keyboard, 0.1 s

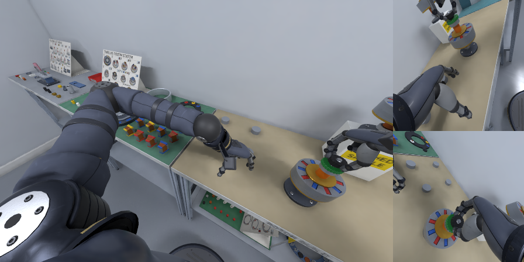R 392 315 215, 0 100 0, 7 0 100, 28, tips 9 25 124, 24 66 125, 7 69 125, -10 41 58, -21 41 52. L 136 419 248, 3 100 -9, -96 0 -26, 96, tips 15 10 124, 24 -104 125, 6 -104 125, -10 -40 66, -21 -39 60. Base. Camera 522, 0 69 73, 100 0 0

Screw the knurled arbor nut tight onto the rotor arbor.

R> a1 f1 q1 x14 little 0 1 -1
